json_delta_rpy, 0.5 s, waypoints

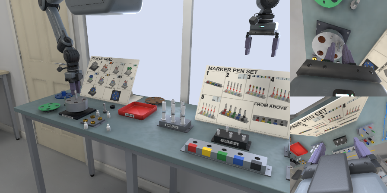R 434 -484 359, 0 0 -100, 0 -100 0, 94. L 28 362 114, 0 0 -100, 96 29 0, 26. Base. Camera -606 -776 496, 69 65 -32, 68 -74 -2

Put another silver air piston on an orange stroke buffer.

{"right": {"position": {"x": -0.1, "y": 0.4, "z": -0.2}}, "left": {"position": {"x": 9.4, "y": -15.9, "z": 48.8}, "rotation": {"roll": 0.1, "pitch": 0.0, "yaw": -0.5}}, "base": {"forward": -0.3, "left": 0.1, "turn_left": 0.0}}
